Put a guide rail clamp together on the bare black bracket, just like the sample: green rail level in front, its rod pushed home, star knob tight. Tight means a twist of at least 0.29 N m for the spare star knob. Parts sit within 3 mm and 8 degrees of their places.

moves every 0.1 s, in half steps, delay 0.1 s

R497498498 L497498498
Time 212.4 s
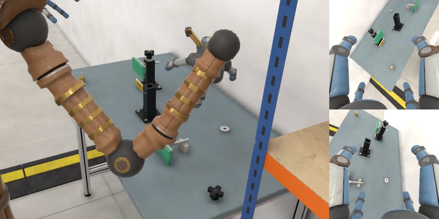C531 R533634529490564577599515500195t500390679i609500679m500609679r391500679e476668457 L388627652574567487502479402195t500610679i610500679m500390679r390500679e266647621

B501501497
B504503488
B507505476
B511507465
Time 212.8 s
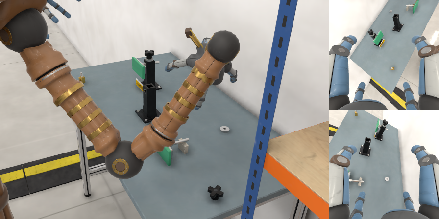C531 R534634524493564577599515496195t500390679i609500679m500609679r391500679e474668454 L393627652573566485498479402195t500610679i610500679m500390679r390500679e271647626

B514509456
B518511446
B520513438
B522514431
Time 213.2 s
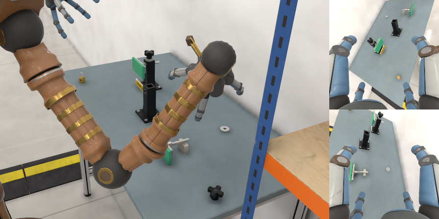C531 R535634502505564577597515481195t500390679i609500679m500609679r391500679e464668443 L417627650570567473483479404195t500610679i610500679m500390679r390500679e291647645

B523514427
B524515424
R498498499 B525515424
B525515425
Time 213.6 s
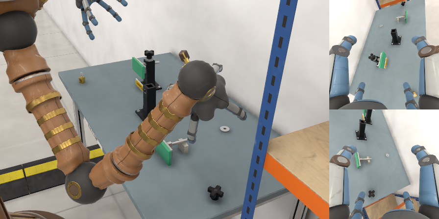C531 R530634470523564574590515459195t500390679i609500679m500609679r391500679e448668429 L449627642561567458461479410195t500610679i610500679m500390679r390500679e326647665

B523514427
B521513432
B519512439
B517511446
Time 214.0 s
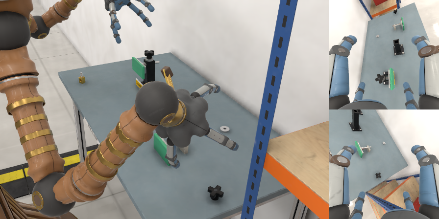C531 R520634443538564567579515441195t500390679i609500679m500609679r391500679e431668419 L477627627551567446443479420195t500610679i610500679m500390679r390500679e361647676

B514509455
B511507466
B507505478
B503502489
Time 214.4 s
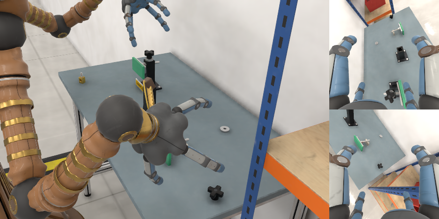C531 R513634429545564563573515433195t500390679i609500679m500609679r391500679e421668416 L489627618545567441435479427195t500610679i610500679m500390679r390500679e379647679

hold
hold
hold
hold
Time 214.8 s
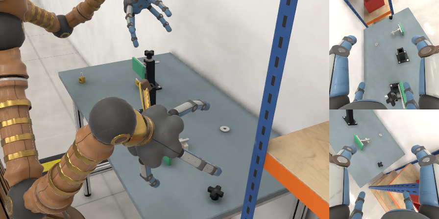C531 R512634428545564563572515432195t500390679i609500679m500609679r391500679e421668416 L490627617545567440434479427195t500610679i610500679m500390679r390500679e380647678

L477510512505500503500t500499500i499500500m500501500r501500500
L453522521509500508500t500493500i493500500m500507500r507500500
L433532528513500510500t500488500i488500500m500512500r512500500
L421538533516500512500t500489500i489500500m500511500r511500500
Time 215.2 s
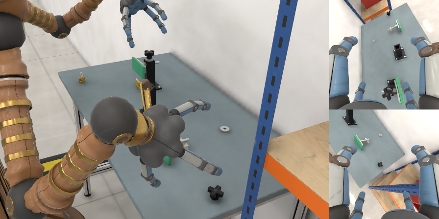C531 R512634429545564563572515433195t500390679i609500679m500609679r391500679e421668416 L481632621542572445436481426185t500602679i602500679m500398679r398500679e374649680

L415542536517500514500t500492500i489500500m500511500r511500500
L414544538519500515500t500495500i489500500m500511500r511500500e436488530
L414546538519502515500t500495500i489500500m500511500r511500500e424466544
L413546540518502517500t500494500i489500500m500511500r511500500e418452550
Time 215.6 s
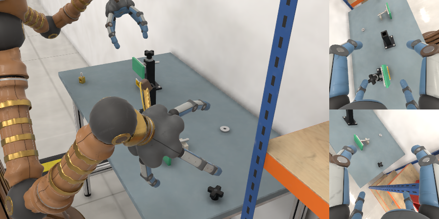C531 R512634429545564563572515433195t500390679i609500679m500609679r391500679e421668416 L463642629535583456437485423161t500593679i588500679m500412679r412500679e359648685

L413546540518500517500t500493500i489500500m500511500r511500500e416442549
L413546540519500515500t500492500i489500500m500511500r511500500e417446540
L414546538519500515500t500491500i488500500m500512500r511500500e421444533
L415546536518500517500t500491500i488500500m500512500r512500500e424446528
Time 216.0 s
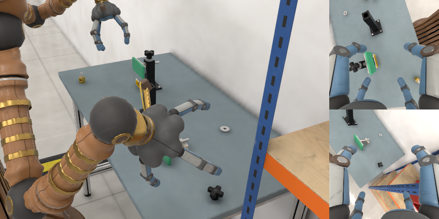C531 R512634429545564563572515433195t500390679i609500679m500609679r391500679e421668416 L444653638526591468439490421138t500583679i575500679m500425679r425500679e339637694

L415548536518500517500t500491500i488500500m500512500r512500500e432464514
L416548537519502515500t500491500i488500500m500512500r512500500e430460513
L416550537519502515500t500491500i488500500m500512500r512500500e429448515
L416550537519500515500t500489500i488500500m500512500r512500500e434462506
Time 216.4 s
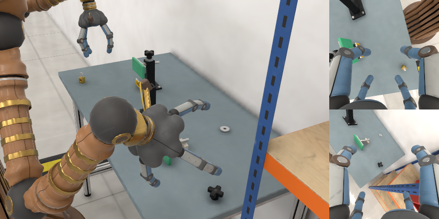C531 R512634429545564563572515433195t500390679i609500679m500609679r391500679e421668416 L425665647515597481440494420111t500571679i560500679m500440679r440500679e322628697

L418552534517500514500t500488500i488500500m500513500r512500500e444482493
L425552531517500514500t500488500i487500500m500513500r513500500e447466500
L437550526515500513500t500487500i487500500m500513500r513500500e460446509
L449546521514500512500t500487500i487500500m500513500r513500500e475462507
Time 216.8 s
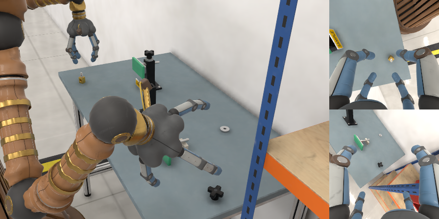C531 R512634429545564563572515433195t500390679i609500679m500609679r391500679e421668416 L409677654505600494440498420080t500555679i545500679m500455679r455500679e309620697

L466540515509500508500t500487500i487500500m500513500r513500500e488490497
L481530510506500506500t500487500i487500500m500513500r513500500
L489516503t500487499i494500499m500506499r506500499
L496504500502500501500t500487499i494500499m500505499r506500499
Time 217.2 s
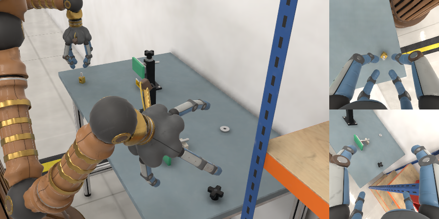C531 R512634429545564563572515432195t500390679i609500679m500609679r391500679e421668416 L404684656500600499440499420049t500538679i531500679m500470679r469500679e307620696

Lt500498499i495500498m500505498r505500498
Lt500493496i484500493m500516493r516500493
Lt500497500i499500500m500501500r501500500
Lt500498501r497500502
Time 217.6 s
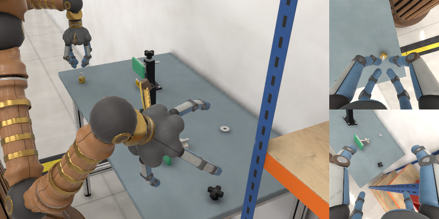C531 R512634429545564563572515432195t500390679i609500679m500609679r391500679e421668416 L404683656500600500440500420030t500530676i521500675m500480675r479500675e307620696

Lt500500503i507500504
Lt500500501i500500501m500501500r501500500
Lt500492496i487500494m500513494r513500494
Lt500498500i501500500m500498501r499500501
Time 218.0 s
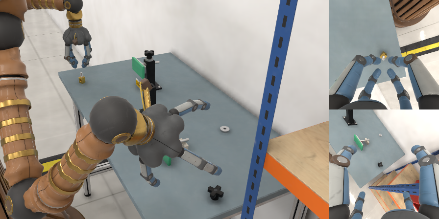C531 R512634429545564563572515432195t500390679i609500679m500609679r391500679e421668416 L404683656500600500440500420031t500528678i523500677m500478677r477500677e307619696

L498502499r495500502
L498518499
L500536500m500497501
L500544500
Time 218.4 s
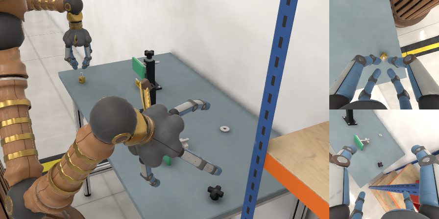C531 R512634429545564563572515432195t500390679i609500679m500609679r391500679e421668416 L404688656500600500440500420036t500528679i527500678m500473679r473500679e307622695

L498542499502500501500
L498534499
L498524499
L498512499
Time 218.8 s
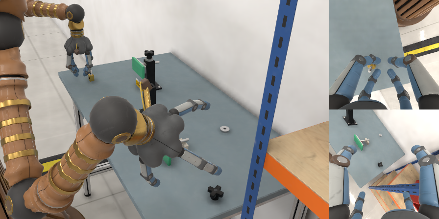C531 R512634429545564563572515432195t500390679i609500679m500609679r391500679e421668416 L404696656499600500440500420036t500528679i527500678m500472679r473500679e307626694

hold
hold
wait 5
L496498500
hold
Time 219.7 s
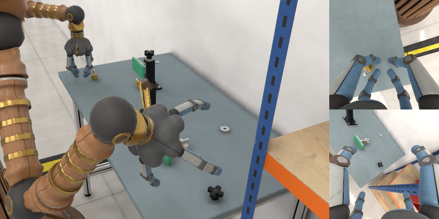C531 R512634429545564563572515432195t500390679i609500679m500609679r391500679e421668416 L404696656500600500440500420036t500528679i527500678m500472679r473500679e307626694

hold
hold
L498476499
L501452503e509474512
L520442514e523468520
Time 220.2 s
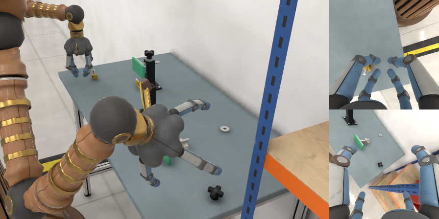C531 R512634429545564563572515432195t500390679i609500679m500609679r391500679e421668416 L404692656500600500440500420036t500528679i527500678m500472679r473500679e307623695

L540446527e543472522
L550462533e546482520
L550482533e547486515
L538498526
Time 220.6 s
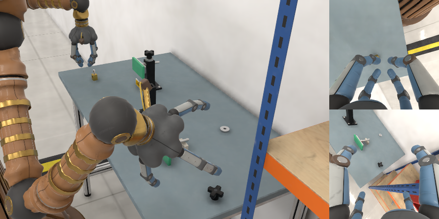C531 R512634429545564563572515432195t500390679i609500679m500609679r391500679e421668416 L413682662500600500440500420036t500528679i527500678m500472679r473500679e317618699

L524506518
L509506508
hold
hold
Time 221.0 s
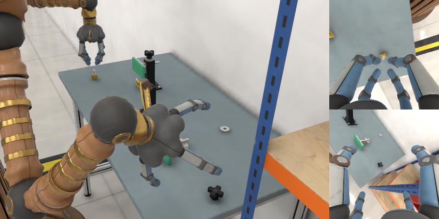C531 R512634429545564563572515432195t500390679i609500679m500609679r391500679e421668416 L418683665499600500440500420036t500528679i527500678m500472679r473500679e320619700

hold
hold
hold
hold
L498518499
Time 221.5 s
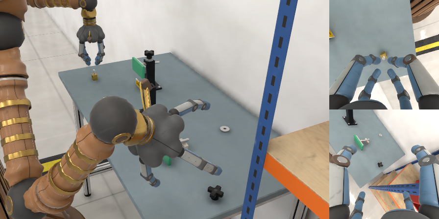C531 R512634429545564563572515432195t500390679i609500679m500609679r391500679e421668416 L418683665500600500440500420036t500528679i527500678m500472679r473500679e320619700

L500538500
L500544500499500497500
L498542499
L497534498
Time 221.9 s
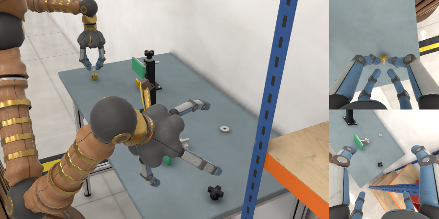C531 R512634429545564563572515433195t500390679i609500679m500609679r391500679e421668416 L418693665500600500440500420036t500528679i527500678m500472679r473500679e318624698

L496524500
L497512501
hold
hold
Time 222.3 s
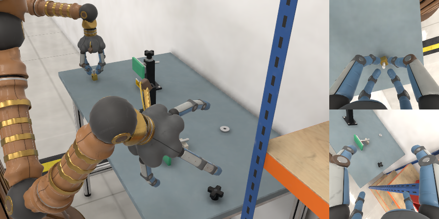C531 R512634429545564563572515432195t500390679i609500679m500609679r391500679e421668416 L418696665501600500440500420036t500528679i527500678m500472679r473500679e318626697

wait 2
Lt500495500i496500500m500505500r505500500
hold
Lt500494500i495500500m500505500r505500500
Lt500495500i495500500m500505500r505500500
Lt500495500i495500500m500505500r505500500
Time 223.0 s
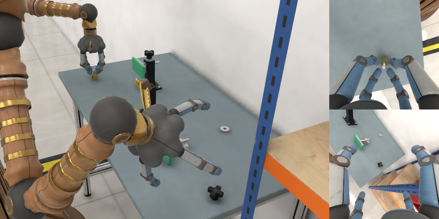C531 R512634429545564563572515432195t500390679i609500679m500609679r391500679e421668416 L418696665501600500440500420025t500522679i523500679m500477679r477500679e318626697

Lt500494500i495500500m500505500r505500500
Lt500494500i495500500m500505500r505500500
Lt500494500i495500500m500505500r505500500
Lt500494500i495500500m500506500r506500500
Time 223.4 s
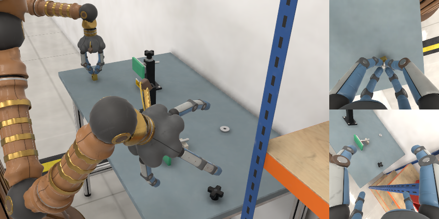C531 R512634429545564563572515432195t500390679i609500679m500609679r391500679e421668416 L418696665501600500440500420012t500515679i517500679m500483679r483500679e318626697

Lt500494500i495500500m500506500r506500500
Lt500499499i494500499m500504499r506500499
Li499500499m500501499r507500499
L498486499t500492496i492500495m500510495r509500495e506486506
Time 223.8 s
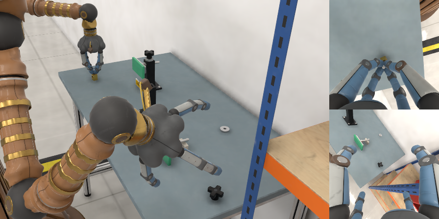C531 R512634429545564563572515432195t500390679i609500679m500609679r391500679e421668416 L418696665501600500440500420006t500512680i514500680m500486680r488500680e318626697

L500462500t500482491i479500487m500523487r521500486
L508438491t500475485i467500477m500534476r531500476
L520422473498500496500t500474483i465500474m500537473r533500474
L536422454498502492500t500475483
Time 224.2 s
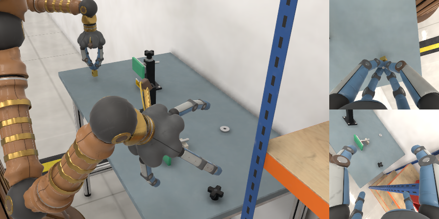C531 R512634429545564563572515432195t500390679i609500679m500609679r391500679e421668416 L419686663501600500440501420002t500509679i513500679m500487680r490500679e322621699

L546434441498504492500e565480515
L553444431497504494500i466501475m500536473r532500475
L557452429497502494500
L559458426498502492500
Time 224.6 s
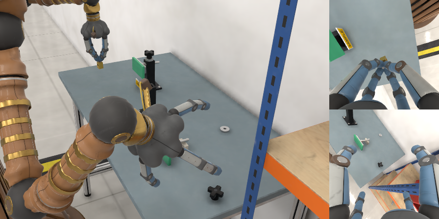C531 R512634429545564563572515432195t500390679i609500679m500609679r391500679e421668416 L431672650507600498439503421002t500509679i512500679m500487680r490500679e338618702

L560462424498504492500e596494498
L560466424498504492500e599490492
L560468424496502491500e596492486
L561470422496502491500e596494481
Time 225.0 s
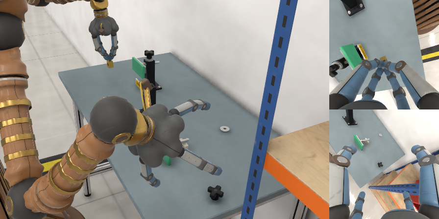C531 R512634429545564563572515432195t500390679i609500679m500609679r391500679e421668416 L445664632512599497437505422002t500509679i512500679m500487680r490500679e360616700

L561474422498504492500e600494475
L563476423498504492500e595494472
L563478423496502491500e591494467
L561480422497502489500t500476484m501537473r532499476e589494461
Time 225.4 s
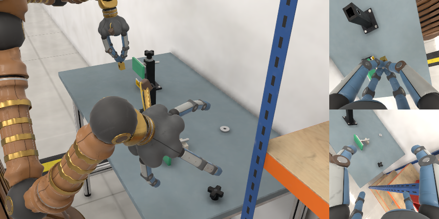C531 R512634429545564563572515432195t500390679i609500679m500609679r391500679e421668416 L460658615517598494436507424002t500509679i512500679m500487680r490500679e382614694

L561482422497504489500e587490458
L561482422496504491500
L561486422496502491500
L557494429498502492500e569498452
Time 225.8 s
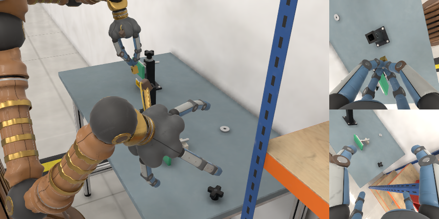C531 R512634429545564563572515432195t500390679i609500679m500609679r391500679e421668416 L474655597523597492435509425002t500509679i512500679m500487680r490500679e401612683

L549500438498502492500e556496459
L536506454498502492500
L521514471
L510514487
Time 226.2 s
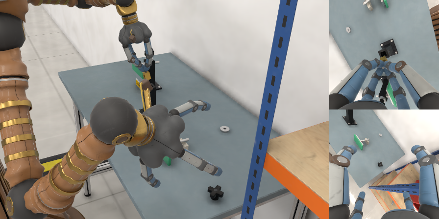C531 R512634429545564563572515432195t500390679i609500679m500609679r391500679e421668416 L485656583527596491434511426002t500509679i512500679m500487680r490500679e411612676

L502506497499500497500
Lt501476484i466500475m502537472
L496498500499502497500
L497498501
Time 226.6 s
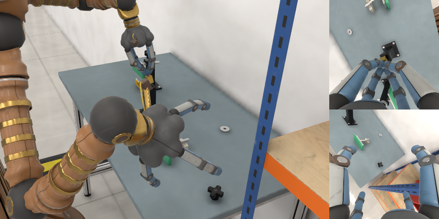C531 R512634429545564563572515432195t500390679i609500679m500609679r391500679e421668416 L486657583528596491434512426002t500509679i513500679m500487680r490500679e411613675

hold
hold
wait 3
L495498501
Lt501477484r531498476
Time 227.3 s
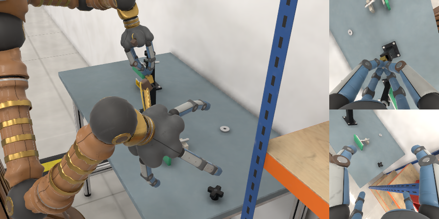C531 R512634429545564563572515432195t500390679i609500679m500609679r391500679e421668416 L486657583528595490434512426002t500509679i513500679m500487680r490500679e411613676

hold
hold
L496502500t501477484m502538471
L496506500503500499500t501477484
L495508501t501477484i466499474
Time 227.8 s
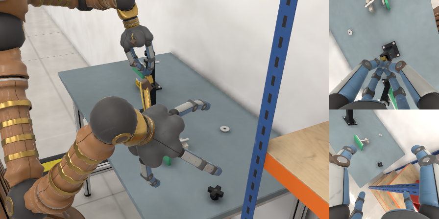C531 R512634429545564563572515432195t500390679i609500679m500609679r391500679e421668416 L485658583528595491434512426002t500509679i513500679m500487680r490500679e411613675

L495508501503500499500t501477484
L496508502t501477485
L496508500t501477485
L492504502t502477485
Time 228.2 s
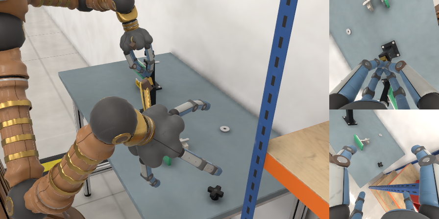C531 R512634429545564563572515432195t500390679i609500679m500609679r391500679e421668416 L485660583528596492434514426002t500509679i513500679m500487680r490500679e411614675

L488502505t502477485
L489500503t502477485r531498477
L493500500t502477485i466499475
L500504500502500504500t502477485
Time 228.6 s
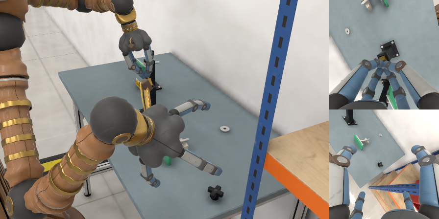C531 R512634429545564563572515433195t500390679i609500679m500609679r391500679e421668416 L484661583529595492434514426002t500509679i512500679m500487680r490500679e410615676

L505508499503500511500t502477485
L511510497507500520500t502477485e540478470
L516512496509500528500t502477485e552472458
L517514494510500531500t502477485e558472448
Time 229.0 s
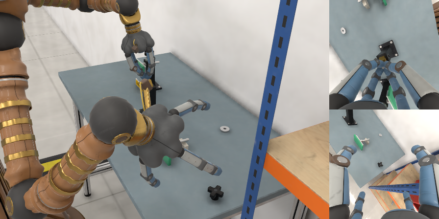C531 R512634429545564563572515432195t500390679i609500679m500609679r391500679e421668416 L486663583518598496432510427002t500509679i512500679m501487680r490500679e417611670

L515514495511500529500t502477485
L508516498506500517500t502477485
L500520500t502477485i465499474m501538470
L495518501t502477485
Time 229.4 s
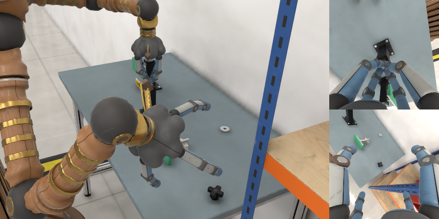C531 R512634429545564563572515433195t500390679i609500679m500609679r391500679e421668416 L489667582501600501432501427002t500509679i512500679m501487680r490500679e424610663

L496510502501500498500t502477485
L497504501t502477485i466499475
Lt502477485
Lt502477485r530498477
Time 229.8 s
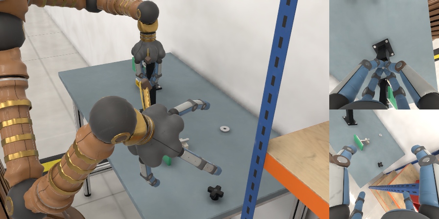C531 R512634429545564563572515432195t500390679i609500679m500609679r391500679e421668416 L488670582501600502432502427002t500509679i512500679m500487680r490500679e424611663

Lt502477485
Lt502482489i473499482m502533476r525497483
Lt502493496i494499497m502522485r506497497
Lt501530509i538499510m501480505r458498510
Lt500573508i602500499m500440508r399500501
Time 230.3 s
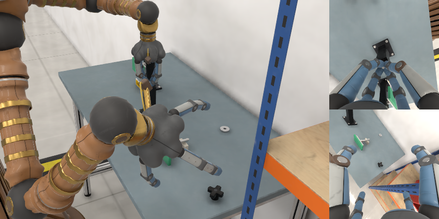C531 R512634429545564563572515432195t500390679i609500679m500609679r391500679e421668416 L488670582501600502432502427004t500510680i514500679m501487679r489499679e424611663

Lt500590501i622500483m499410502r382502486
Lt500563493i594501470m499424495r406502471
Lt500531492i539501479r455501478
Lt500514495i512500491m500481494
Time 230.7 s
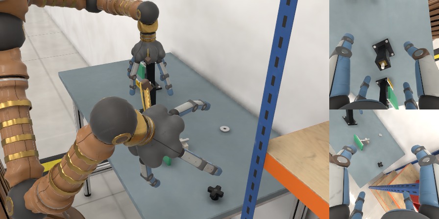C531 R512634429545564563572515433195t500390679i609500679m500609679r391500679e421668416 L488670582501600502432502427178t500600683i635500667m500402683r368500668e424611663

L497498501t500509497i508500493r490500492
hold
L497492501t500491499m500503499
L497474498498502499500t500486500m500509500
